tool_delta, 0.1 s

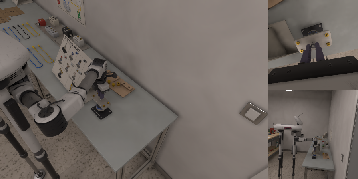R -117 790 712, 0 100 0, 64 0 -77, 15. Base. Camera 935, 7 71 70, 100 -10 0

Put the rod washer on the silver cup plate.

R499501503500500500495 B500500500
